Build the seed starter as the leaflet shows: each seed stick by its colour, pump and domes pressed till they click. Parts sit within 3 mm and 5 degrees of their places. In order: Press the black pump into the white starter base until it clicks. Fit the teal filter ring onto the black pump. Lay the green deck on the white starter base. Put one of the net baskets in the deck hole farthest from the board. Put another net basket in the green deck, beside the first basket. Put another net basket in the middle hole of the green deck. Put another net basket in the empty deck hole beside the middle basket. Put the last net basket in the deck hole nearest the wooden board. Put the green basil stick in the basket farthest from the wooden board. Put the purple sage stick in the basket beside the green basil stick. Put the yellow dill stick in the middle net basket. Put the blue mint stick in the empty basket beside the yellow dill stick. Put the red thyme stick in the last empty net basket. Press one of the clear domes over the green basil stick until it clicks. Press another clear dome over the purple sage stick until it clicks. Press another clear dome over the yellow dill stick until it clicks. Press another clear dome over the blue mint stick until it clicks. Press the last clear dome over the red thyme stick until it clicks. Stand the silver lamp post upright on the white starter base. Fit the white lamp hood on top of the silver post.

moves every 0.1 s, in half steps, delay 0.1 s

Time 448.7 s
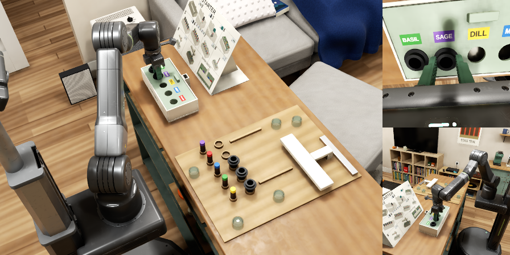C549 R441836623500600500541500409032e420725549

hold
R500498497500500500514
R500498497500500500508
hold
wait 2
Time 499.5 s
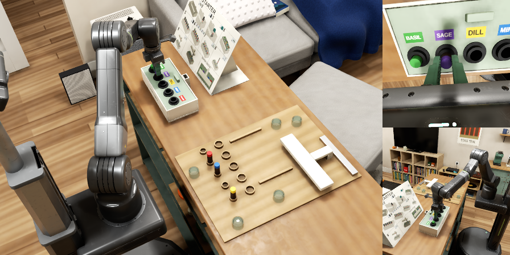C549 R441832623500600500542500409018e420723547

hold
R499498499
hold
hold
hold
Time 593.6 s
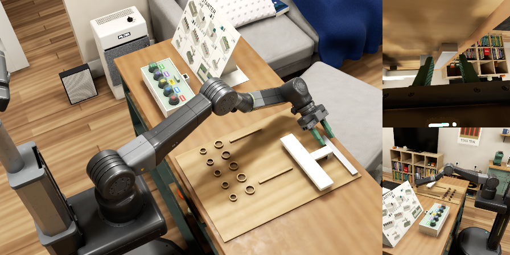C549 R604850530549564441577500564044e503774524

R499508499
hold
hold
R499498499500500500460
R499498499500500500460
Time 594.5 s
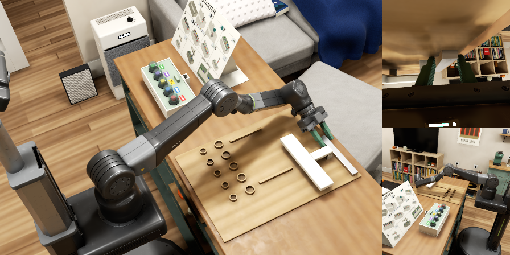C549 R604852530550564441577499564030e503776524

hold
hold
R495498506
R484496518500498500500
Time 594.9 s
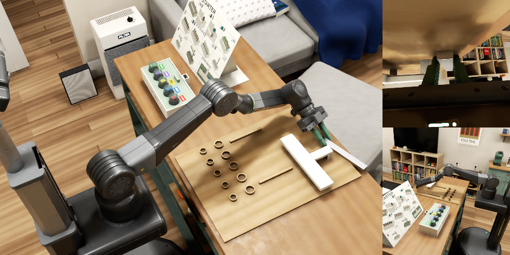C549 R604852530550564441577500564023e503775524

R473494530500496500500
R466494542500494500500
R462494546500494500500
R459496549500492500500
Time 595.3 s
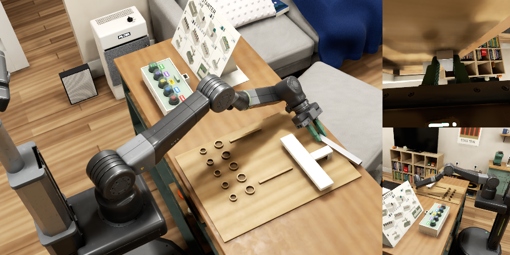C549 R600851536551564443575500566023e500772528

R460498548500494500500
R462498546500494500500
R467500540
R473500530
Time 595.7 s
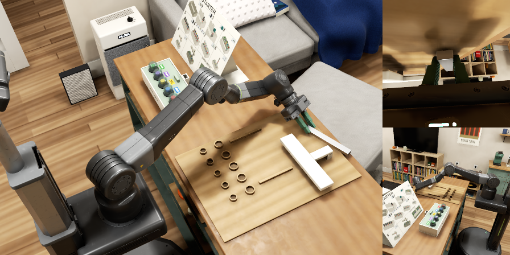C549 R591851547554564445571500570023e494769533

R484502518
R492500506
hold
hold
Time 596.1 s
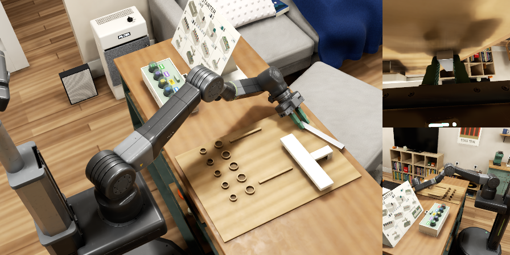C549 R587852552554564445571500570023e492770536

hold
R500498497500500500521
hold
hold
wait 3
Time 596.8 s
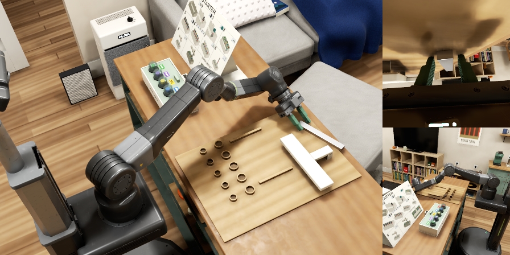C549 R587852552554564445571500570044e492770536

R499490499
R499476499
R510460485
R532446464
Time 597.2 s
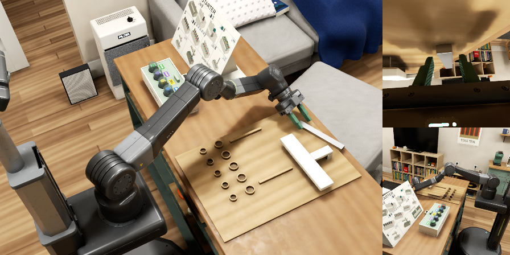C549 R587848552554564446571500571044e492768536

R552452445500500500496
R563474433
R557496439
R540510458
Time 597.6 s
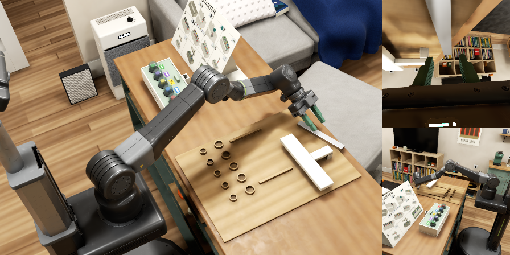C549 R599841540554564445571500570041e497764529

R519514479
R505506491
R500498497
hold
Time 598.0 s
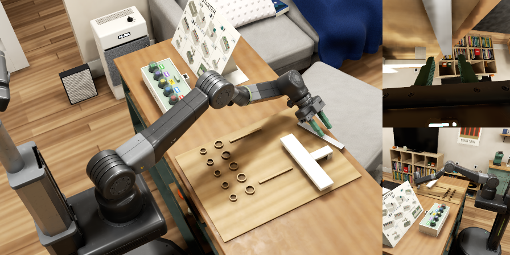C549 R603843536554564445571500571040e500767526

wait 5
R497498500
hold
hold
hold
R502508494
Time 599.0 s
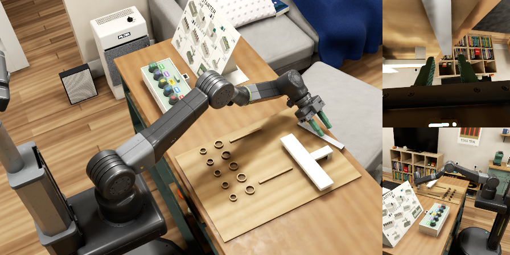C549 R603843536554564445571500571040e500767526

R505518491501498501500
R504528493
R501534496
R499528499
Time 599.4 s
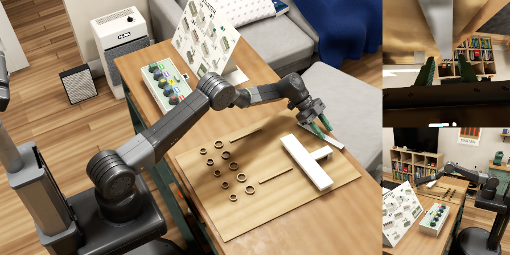C549 R604847535554565446570500571040e501770525

R499518499
hold
hold
R499496499501500499460
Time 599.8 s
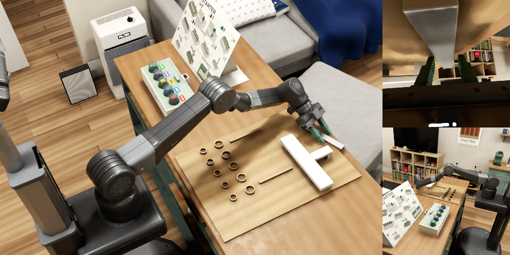C549 R604852535554565446570500571040e501774526

hold
hold
hold
hold
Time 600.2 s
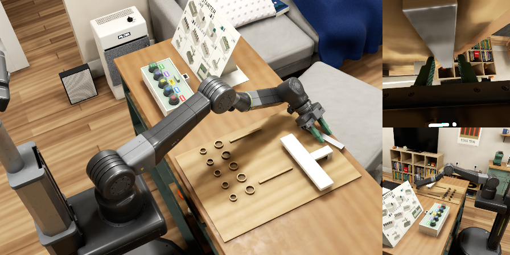C549 R604852535555564447570499571036e501773526

hold
R497496497
R497480497
R496458499
